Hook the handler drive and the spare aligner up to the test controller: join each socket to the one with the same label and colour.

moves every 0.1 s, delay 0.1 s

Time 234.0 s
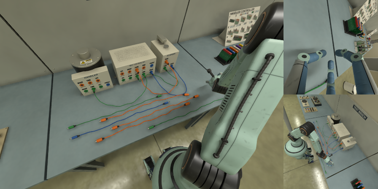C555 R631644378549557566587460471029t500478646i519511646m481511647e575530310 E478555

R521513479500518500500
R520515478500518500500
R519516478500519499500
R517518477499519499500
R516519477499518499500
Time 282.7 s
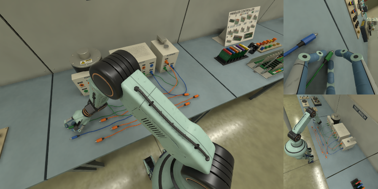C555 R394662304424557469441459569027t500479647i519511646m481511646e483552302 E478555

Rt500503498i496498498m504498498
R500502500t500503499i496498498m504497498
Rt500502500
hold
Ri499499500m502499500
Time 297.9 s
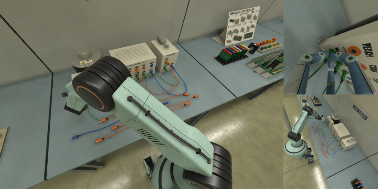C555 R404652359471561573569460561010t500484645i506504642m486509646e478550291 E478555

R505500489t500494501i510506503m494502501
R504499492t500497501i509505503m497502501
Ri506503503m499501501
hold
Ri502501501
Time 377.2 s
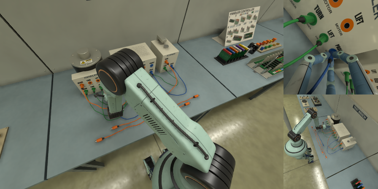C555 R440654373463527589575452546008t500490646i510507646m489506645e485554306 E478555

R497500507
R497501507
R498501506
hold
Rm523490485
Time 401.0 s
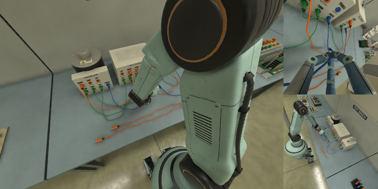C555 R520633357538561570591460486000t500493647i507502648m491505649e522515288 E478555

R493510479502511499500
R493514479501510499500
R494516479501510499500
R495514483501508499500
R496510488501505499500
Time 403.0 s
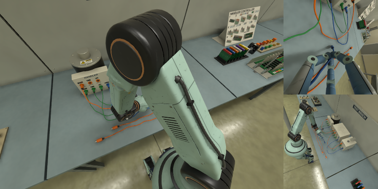C555 R513648341558557558581459458000t500493647i507502648m491506649e501528294 E478555

R494512499500504500500i488495493
R495513499500504500500
R494514499500504500500
R494513499500503501500
R494513498499503501500
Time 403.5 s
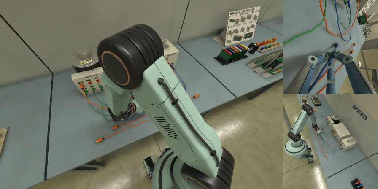C555 R510655340562557554578459452000t500493647i507502648m491506649e494535297 E478555

R494512498499504500500
R495512499500504500500
R497510499
R498507499500501500500
R499504499500501500500
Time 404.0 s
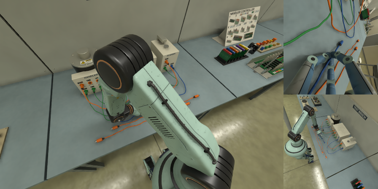C555 R508661339565557550575460448000t500493647i507502648m491506649e490541299 E478555

R500501500
hold
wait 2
Rt500506496i490496494m512493493
R500499500t500498498i499501497m503498496
R500498500t500488499i509507498m494503497
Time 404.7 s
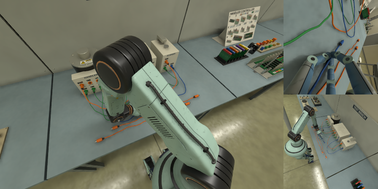C555 R507661339565557549575460448001t500493647i507502648m491505648e489542299 E478555

R500498500t500485500i512509499m490506498
Ri512510500m490506499
Ri508506501
Ri503502501m497501501
Rm500500501
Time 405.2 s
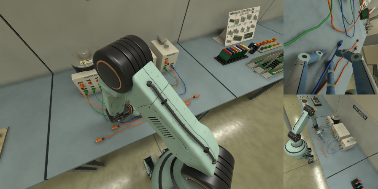C555 R507661339565557549575460448029t500478647i519512646m481511646e490541299 E478555

R500499500
R499494500
R500490500
R503491502500501500500
R508495505500503500500
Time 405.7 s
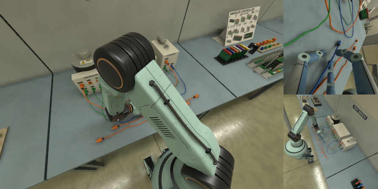C555 R507658339565557549575460448029t500478647i520511647m481511647e491540298 E478555

R514497509500504500500
R519497511500504499500
R521499511
R520501510500501500500
R520502510
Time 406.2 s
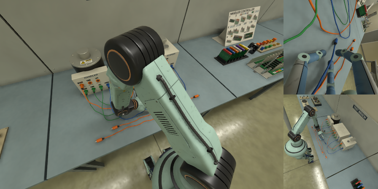C555 R516657344569557545572459443029t500478647i520511647m481511647e496538302 E478555

R518503509
R514503507
R510503505
hold
hold
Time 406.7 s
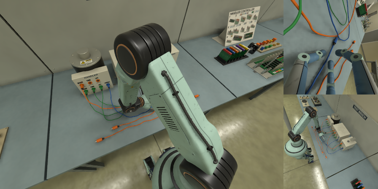C555 R524658348569557545571459443029t500478647i520511647m481511647e500538306 E478555

hold
R500500500
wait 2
R505500503500498500500
R510499507500495500500t500501500i499499500
R514499510500492500500
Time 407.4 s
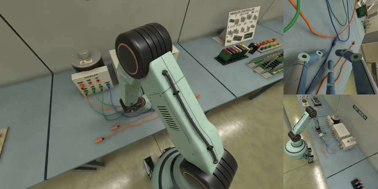C555 R526658349568557547573459445029t500478647i520511647m481511647e501538307 E478555

R518500511500489500500
R520501512500489500500
R519501512500490500500m501500500
R515500510500491500500
R510499506500494500500
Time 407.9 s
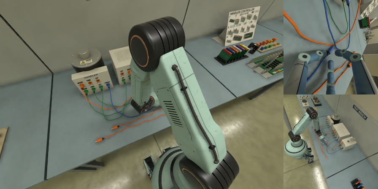C555 R535658356558557558582459459027t500479647i519511647m481511647e508537310 E478555

R506499503500497500500
hold
hold
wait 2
R505503505
R509505509500499500500
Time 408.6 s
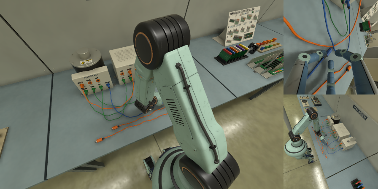C555 R537658358555557560583459463027t500479647i519511647m482511647e511536312 E478555

R508506509
R505506505
R503505502
R501504500
R500504500
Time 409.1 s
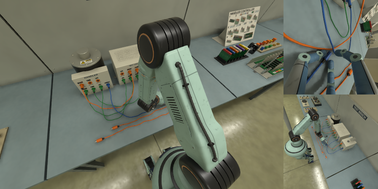C555 R540661361555557561583459464027t500479647i519511647m482511647e512539315 E478555

R500503500
R500502500
hold
Rm500499500
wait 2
R501502499t500504501i495497500m504497500
R501503499
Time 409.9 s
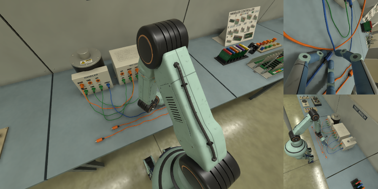C555 R540662361555557561584459464026t500480646i519511647m482511647e512540316 E478555

Rt500504501i495497500m505497500
R501503500t500505500i494497500m505497500
Rt500501500i497499499m502498499
R501502500t500503498i495498497m504496497
hold
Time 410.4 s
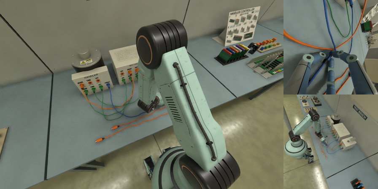C555 R540663361555557561584459464012t500486647i511507647m487509647e511540316 E478555

Rt500504499i496498498m505495497
hold
hold
hold
hold
R501500500i500499500
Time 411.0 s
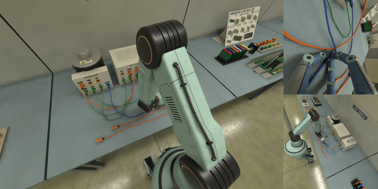C555 R540663361555557561584459464008t500487646i507504644m488509646e511540316 E478555

hold
Rm504495498
hold
R500499500
R500497500
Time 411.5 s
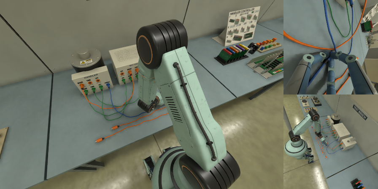C555 R540663361555557561584459464008t500487647i507504644m488509647e512540316 E478555

R499496498
R497494496
R495491495
R494490495
R496494497
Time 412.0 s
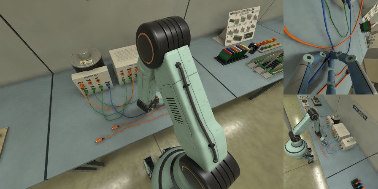C555 R538659359555557561584459464008t500487647i507504644m488509647e511536313 E478555

R499498500
hold
hold
hold
R500492500
R500485500500499500500
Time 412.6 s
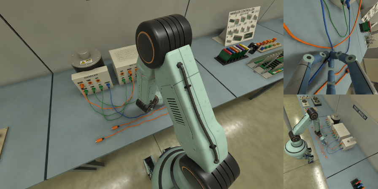C555 R538658359555557561584459464008t500487647i507504644m488509647e512535311 E478555

R500480500500495501500
R499478502499491501500
R497477508499487501500
R495478512498485501500t500504498m503494498
R494482514498485501500
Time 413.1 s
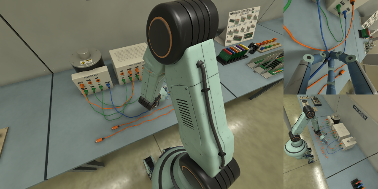C555 R537647361544559568589460478008t500487647i507504644m488509647e521523302 E478555

R493484515499484501500
R494488516499484501500
R496490516499484501500
R496491516499484501500
R496492515500484501500
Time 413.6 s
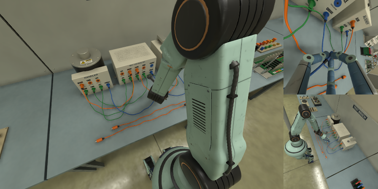C555 R533640369524561575592461503008t500487647i507504644m487508647e529518298 E478555

R496492516500484500500
R497493516500484500500
R497494518500484500500
R496495520500484500500
R495496521500484501500
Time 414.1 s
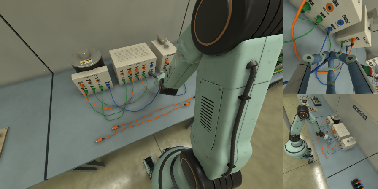C555 R531636378501562579587461530008t500487647i507504644m487508647e536517297 E478555

R494497521501484501500
R492498524501484500500
R490499527501485500500
R489500528501487501500
R489501527501489501500
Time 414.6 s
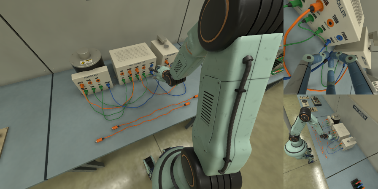C555 R526634391478561576574460554008t500487647i507504644m487508647e540519303 E478555

R491503522501493500500
R494503515m505495497
R497502507m504495498
hold
hold
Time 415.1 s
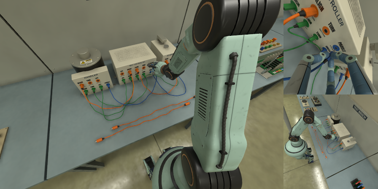C555 R522636401469560574569460561008t500487647i507504644m487508647e541524309 E478555

hold
hold
R499500502498499500500
R499499505496498499500
R500499506495498498500
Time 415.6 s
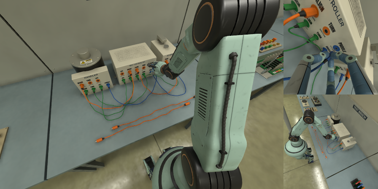C555 R522636402469562572567461563008t500487647i507504644m487508647e541524309 E478555

R500500505495498498500
hold
hold
R500499500
hold
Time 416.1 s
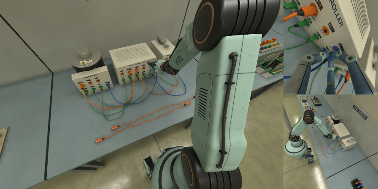C555 R522636403469566568566463566008t500487647i507504644m487508647e541524309 E478555

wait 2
R499500501
R499499501
R498498502m505496497
hold
R500500501
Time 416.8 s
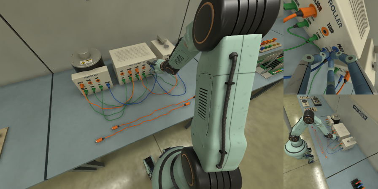C555 R521635404469566568566463566008t500487647i507504644m487508647e541524309 E478555

R500501501
R500502502
R500502502
R500501502
R500500502
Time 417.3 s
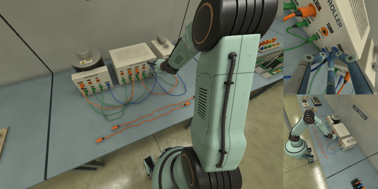C555 R521636404469566568566463566008t500487647i507504644m488508647e541524310 E478555

R500500503
R499500503
hold
hold
hold
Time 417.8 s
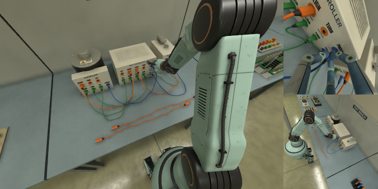C555 R521636405469566568566463566008t500486647i507504644m487507647e541525310 E478555

hold
hold
R500500501
R500500500
R500501500
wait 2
R499501500
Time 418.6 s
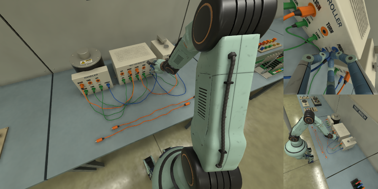C555 R521636404469566568566463566008t500486647i507504644m488508647e541525310 E478555

hold
hold
hold
R501501500
hold
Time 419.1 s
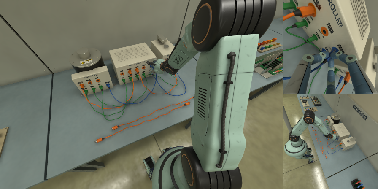C555 R521636404469566568566463566008t500487647i507504644m488508647e541525310 E478555

hold
R500501500
hold
hold
R500500501m503496498
